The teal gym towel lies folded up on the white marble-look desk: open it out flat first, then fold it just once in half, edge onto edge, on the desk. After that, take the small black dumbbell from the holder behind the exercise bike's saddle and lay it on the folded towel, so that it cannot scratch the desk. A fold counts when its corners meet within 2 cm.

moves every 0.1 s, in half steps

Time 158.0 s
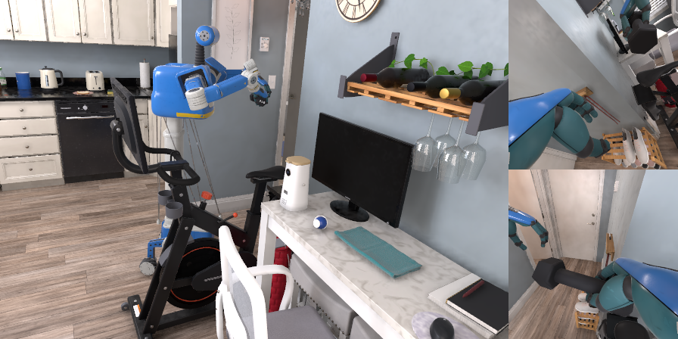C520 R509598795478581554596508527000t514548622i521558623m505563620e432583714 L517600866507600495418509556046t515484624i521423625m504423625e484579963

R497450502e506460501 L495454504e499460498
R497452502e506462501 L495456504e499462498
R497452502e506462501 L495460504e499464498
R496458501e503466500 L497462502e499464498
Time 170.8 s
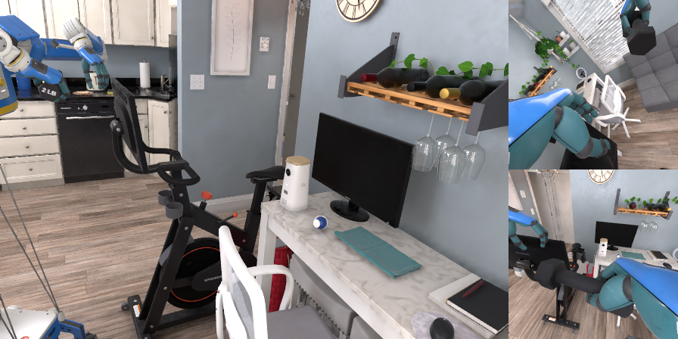C520 R354555524475581553594508532000t514547622i519558623m504563620e280538443 L358557596507600496415508551046t515484624i521423625m504423625e318534695

B528445491
B527447491
B526450492
B525451493
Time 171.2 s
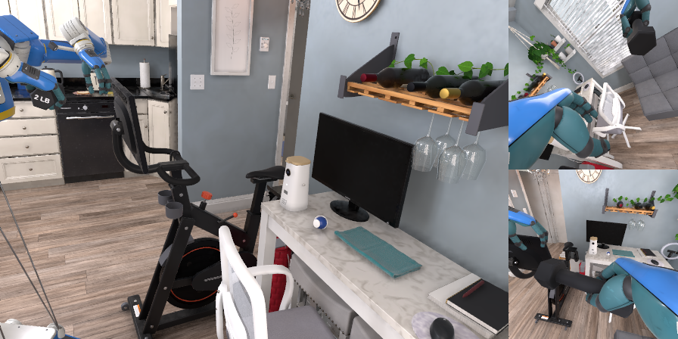C520 R364555499476581553595508530000t514547622i519558623m504563620e288538419 L370557570507600496416509554046t515484624i521423625m504423625e332534669

B523454493
B522457493
B521460493
B519463494
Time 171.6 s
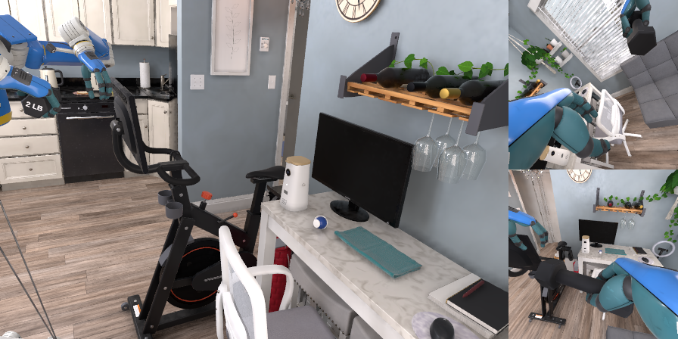C520 R371555477477581554596508528000t514547622i519558623m504563620e293538399 L378557549507600496417508555046t515484624i521423625m504423625e343534649

B517466495
B516469495
B515472495
B513475496
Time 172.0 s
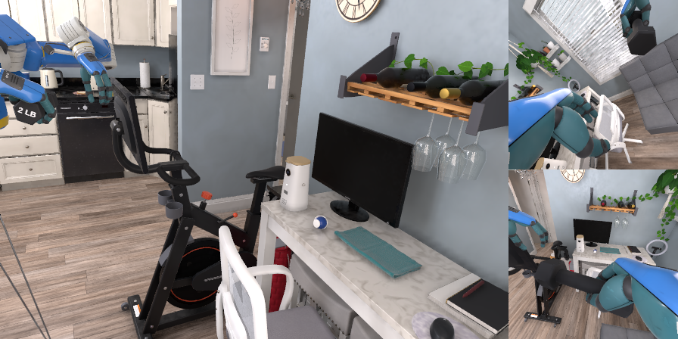C520 R376555463478581554596508526000t514547622i519558623m504563620e298538385 L384557534507600496418508557046t515484624i521423625m504423625e351534634

B511478497
B509481497
B507486497
Rt506515493i501484493m500501501 B506489498
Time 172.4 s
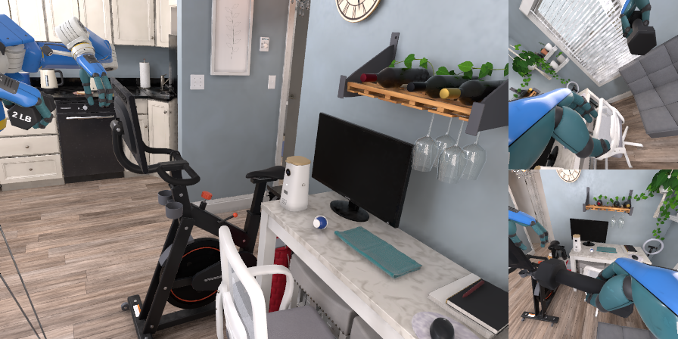C520 R378555454479581554596508525000t514547622i519558623m504563620e300538376 L388557525507600496418508557046t515484624i521423625m504423625e355534624

B504492499
B502496500
B502500500
B507503500
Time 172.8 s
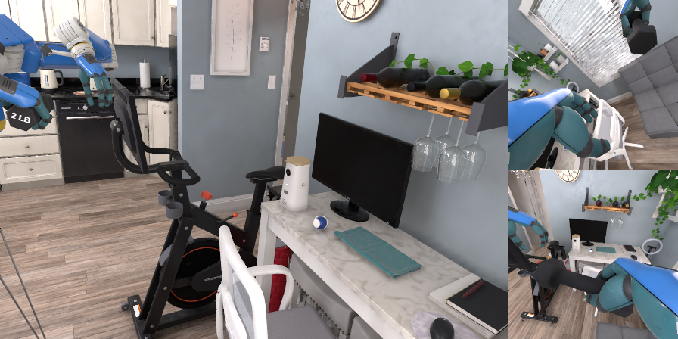C520 R379555452479581554596508525000t514548622i520557623m504563621e301538374 L388557524507600495418509557046t515484624i521423625m504423625e356534622

B515506499
B524510499
B531514499
B539517499
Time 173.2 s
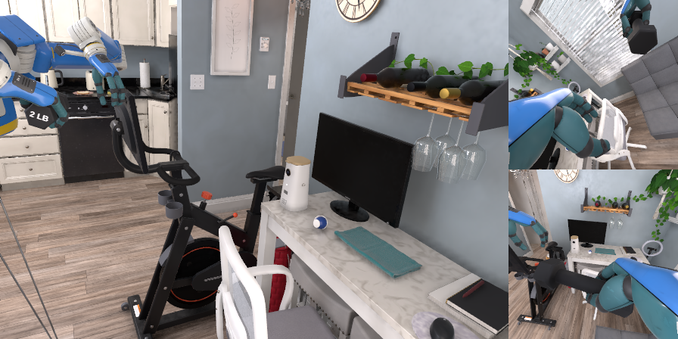C520 R389555456479581554597508525000t514548622i520557623m504563621e310538377 L399556527508600495419509557046t515484624i521423625m504423625e366534625

B546520499
B553522499
B556524499
Rt505514494m500499499 B560526499
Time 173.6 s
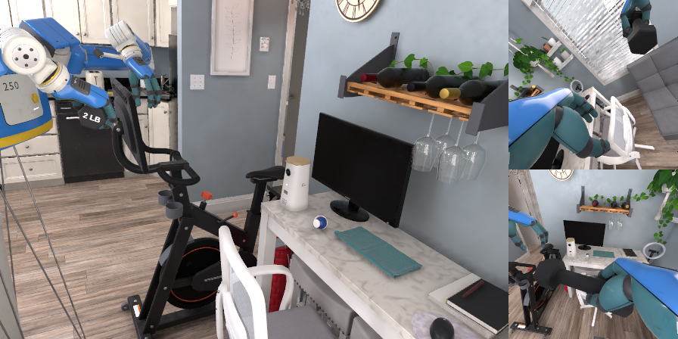C520 R414555463479581554597508525000t514548622i520557623m504563621e332538384 L424557535507600495419509558046t515484624i521423625m504423625e389534632

B564528499
B565527498
B565527498
B565528499
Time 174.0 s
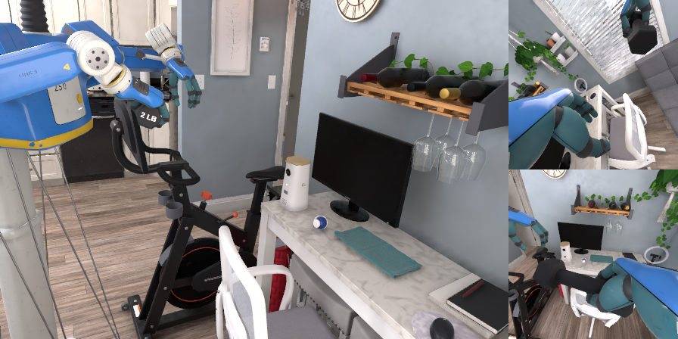C520 R443555472479581554597508524000t514548622i520557623m504563620e360538393 L453557544507600495419509558046t515484624i521423625m504423625e418534640

B563527499
B560526498
B555524498
B550522499
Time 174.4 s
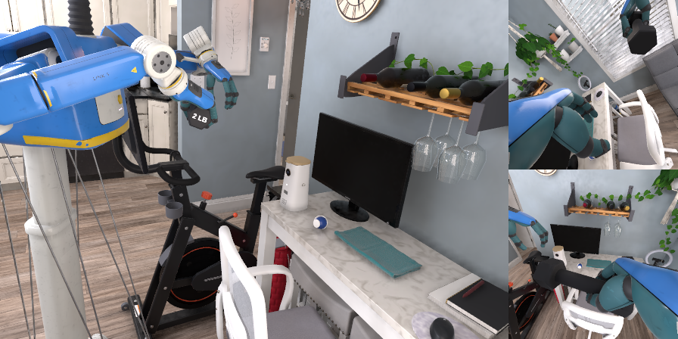C520 R469555480479581554597509524000t514548622i520557623m504563620e385538401 L479557551507600495419508559046t515484624i521423625m504423625e445534648

B545519499
B538516499
B531513500
B522509500
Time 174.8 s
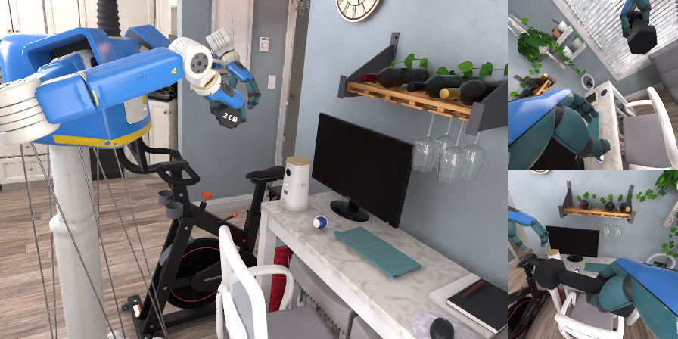C520 R485555485479581554597509524000t514548622i520557623m504563620e402538406 L495557557507600495419508559046t515484624i521423625m504423625e463534653

B513505500
B505502501
B504502508
B509504522
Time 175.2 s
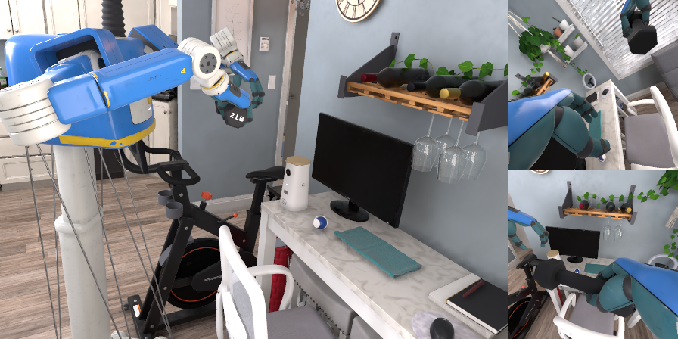C520 R488555487479581554596508525000t514547622i520557623m504563620e408538407 L497557558507600495418509557046t515484624i521423625m504423625e466534655

B515506537
B520509549
B524511559
B528513568
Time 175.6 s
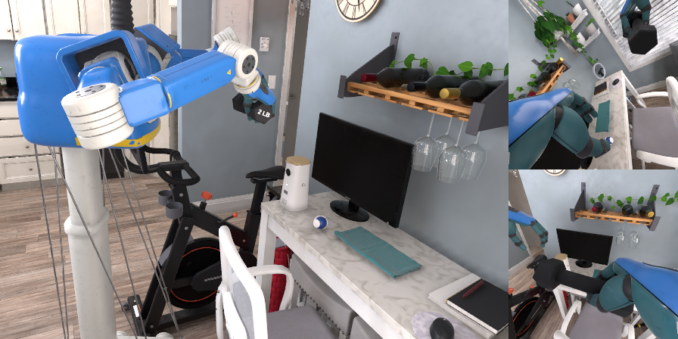C520 R505555506471581551591508540000t514547622i520557623m504563620e435538415 L503557578508600497411508544046t515484624i521423625m504423625e458534669

B531514573
B531514574
B529513571
B527512567
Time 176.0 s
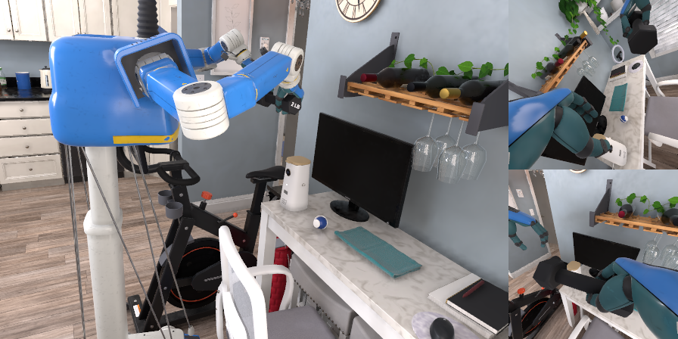C520 R524555540460581542581509559000t514548622i520557623m504563620e475538435 L507557610508600498403508524046t515484624i521423625m504423625e443534687

B524511558
B518508546
B513505532
B507503517
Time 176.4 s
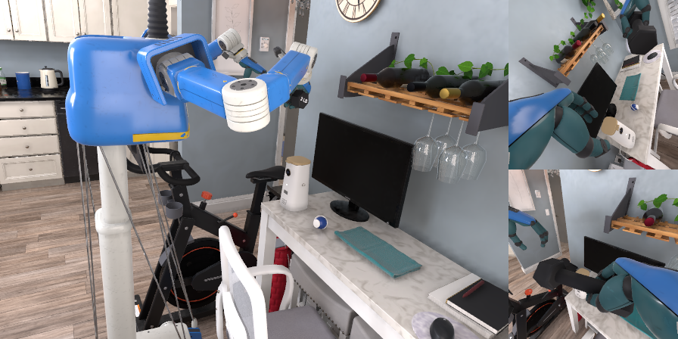C520 R531555561455581537573509568000t514548622i520557623m504563620e497538451 L505557628509600499401509512046t515484624i521423625m504423625e431534697

B507500504
B516494494
B531488489
B543485486
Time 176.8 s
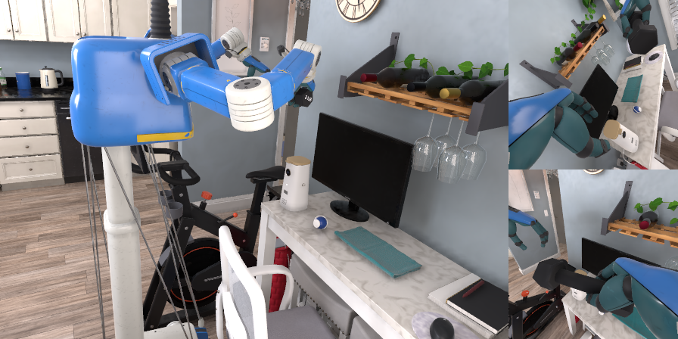C520 R536553558457582538574507567000t514547622i520557623m504563620e504538452 L511556626510599499401510514046t515484624i521423625m504423625e440534697

B548483485
B547483485
B539486487
B526492491
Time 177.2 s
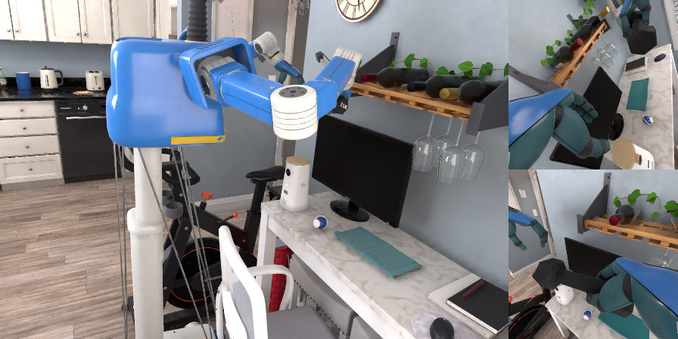C520 R564557554457581540577510563000t514548622i520557623m504563620e520538449 L542558623507600499402507518046t515484624i521423625m504423625e466534697

hold
hold
hold
hold
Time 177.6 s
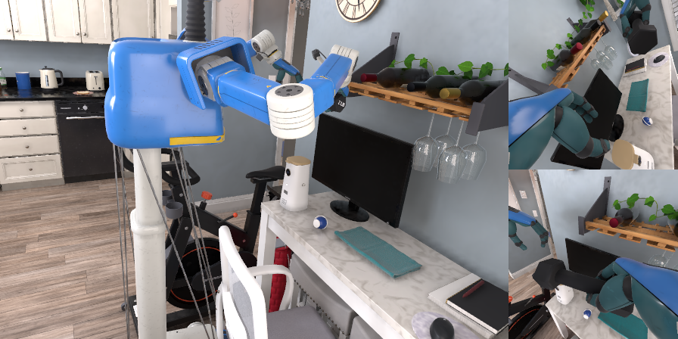C520 R558554553458582540577508563000t514547622i520557623m504563620e522538448 L536556622509600499402509518046t515484624i521423625m504423625e468533698

hold
Rt507515494m500500501
hold
hold
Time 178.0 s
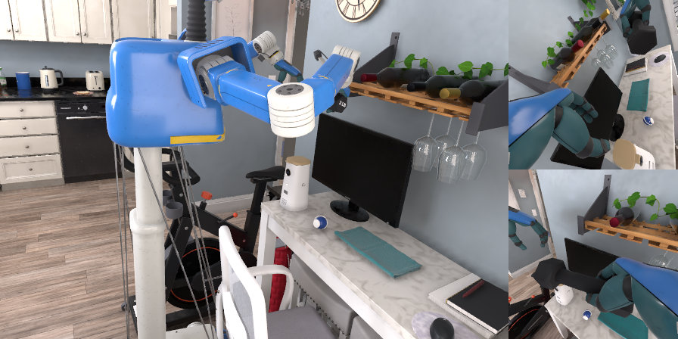C520 R561556554458581540577509563000t514547622i520557623m504563621e522538449 L540557623508600498402508518046t515484624i521423625m504423625e469534697

hold
hold
hold
R491494505 L491500505
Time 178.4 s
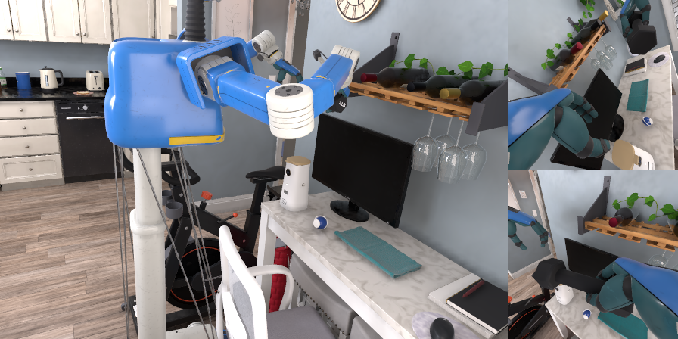C520 R559555553458581540577508563000t514547622i520557623m504563621e522538448 L538556621509600499402509518046t515484624i521423625m504423625e469534697

R499506506e505514504 L498512507e502514499
R504518505e505526504 L502524506e502526499
R501528502e504538502 L501534504e502538499
R497534500e504544502 L497538500e502544499
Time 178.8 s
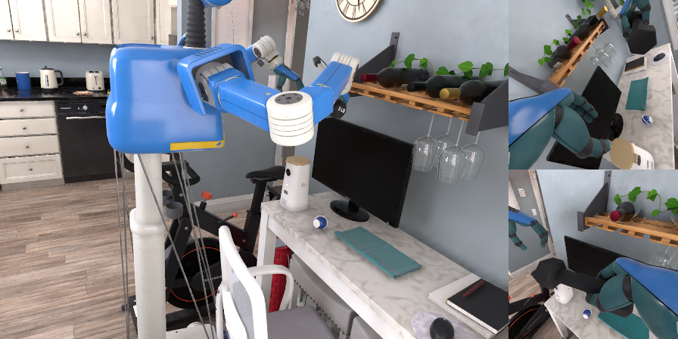C520 R561561554458581540577509563000t514547622i520557623m504563621e522543449 L539563623508600499402508518046t515484624i521423625m504423625e469538697

R493544498e501552502 L493550498e500552500
R492546496e501550502 L490552497e500552500
R493546498e501550502 L492550499e498552501
R494542499e502550503 L494544502e500550500
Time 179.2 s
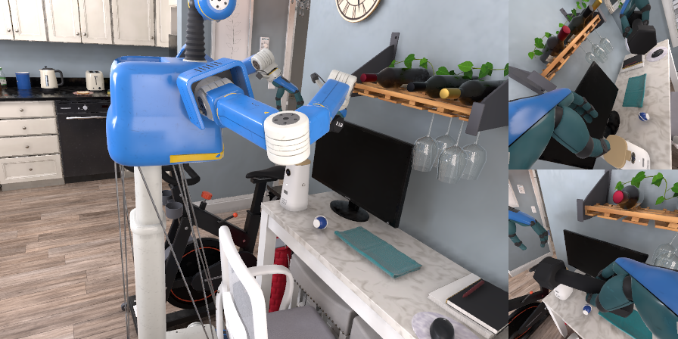C520 R560573553458581540577508563000t514547622i520557623m504563621e522553448 L538574622509600499402509518046t515484624i521423625m504423625e469549697

R497536502e504544502 L497540502e500544500
R497536502e504544502 L497542502e500544500
R496536501e504548502 L496542501e502548499
R494538499e504550502 L493544500e502550499
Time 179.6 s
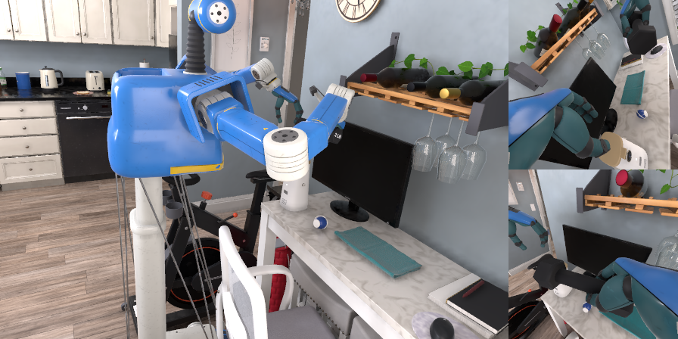C520 R560582553458581540577508563000t514547622i520557623m504563621e522563448 L539584622509600499402509518046t515484624i521423625m504423625e469559697

R494538499e504548502 L493544500e500548500
R494540499e504548502 L494544502e500548500
R496538501e504548502 L496542501e502548499
R496540501e504550502 L496544501e502548499
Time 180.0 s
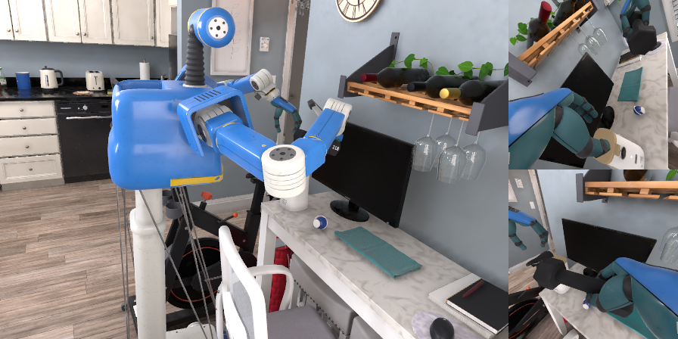C520 R560592553458581540577508563000t514547622i520557623m504563621e522573448 L539594622509600499402509518046t515484624i521423625m504423625e469569697

R496536501e504548502 L496542501e502546499
R494538499e504548502 L496544501e500548500
R496536501e504546502 L496542501e502548499
R497534500e504546502 L494538502e502546499
